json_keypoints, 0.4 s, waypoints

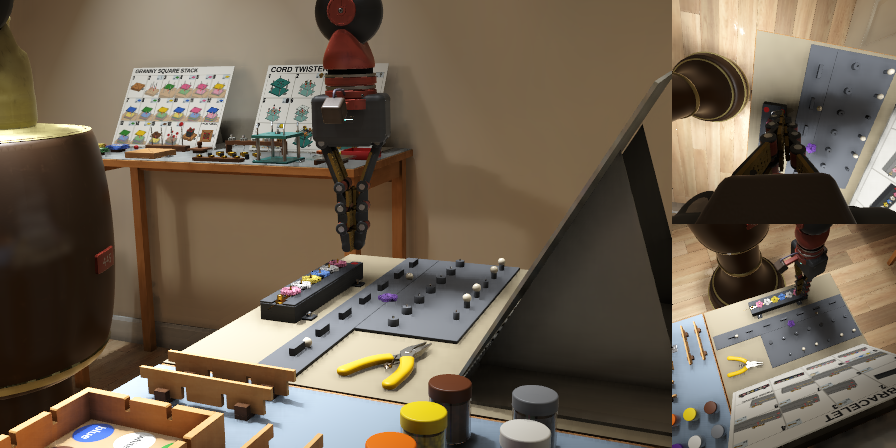R 566 -76 63, 1 0 -100, 99 -13 1, 0. Camera 637 -1063 287, -9 97 -21, 100 9 -2
{"arm": {"points": [565.7, -76.7, 182.9, 556.5, -74.8, 62.8, 576.3, -77.5, 62.9]}}

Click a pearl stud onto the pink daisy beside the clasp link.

{"arm": {"points": [708.7, -141.5, 180.9, 692.4, -137.9, 60.8, 725.7, -145.8, 61.0]}}
